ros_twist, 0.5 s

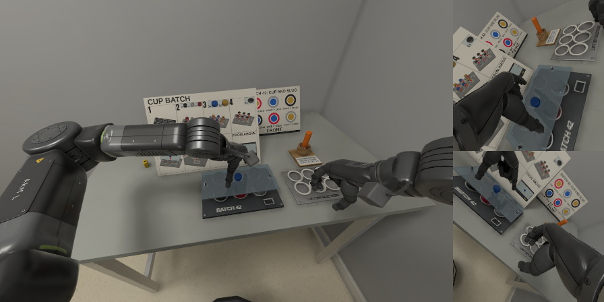R 441 -142 110, 0 0 -100, 82 57 0, 47, tips 15 16 125, 24 77 126, 7 77 126, -10 40 66, -22 39 60. L 480 105 87, 1 -3 -100, -96 27 -2, 72, tips 15 12 123, 15 -105 124, 6 -44 74, -10 -41 66, -21 -39 60. Base. Camera 156 26 462, 72 25 -65, 29 -96 -5

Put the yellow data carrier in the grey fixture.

right_twist: {linear: {x: -0.001, y: 0.000, z: 0.000}, angular: {x: 0.00, y: 0.00, z: 0.00}}
right_gripper: {position: 0.046}
right_thumb: {thumb_x: 0.000, thumb_y: 0.000, thumb_z: 0.000}
right_index: {index_x: 0.000, index_y: 0.000, index_z: 0.000}
right_middle: {middle_x: 0.000, middle_y: 0.000, middle_z: 0.000}
right_ring: {ring_x: 0.000, ring_y: 0.000, ring_z: 0.000}
right_little: {little_x: 0.000, little_y: 0.000, little_z: 0.000}
left_twist: {linear: {x: -0.054, y: 0.144, z: 0.014}, angular: {x: 0.02, y: 0.01, z: 0.53}}
left_gripper: {position: 0.039}
left_thumb: {thumb_x: 0.000, thumb_y: -0.039, thumb_z: 0.001}
left_index: {index_x: 0.000, index_y: 0.045, index_z: 0.001}
left_middle: {middle_x: 0.000, middle_y: 0.000, middle_z: 0.000}
left_ring: {ring_x: 0.000, ring_y: 0.000, ring_z: 0.000}
left_little: {little_x: 0.000, little_y: 0.000, little_z: 0.000}
cmd_vel: {linear: {x: 0.000, y: 0.000}, angular: {z: 0.000}}
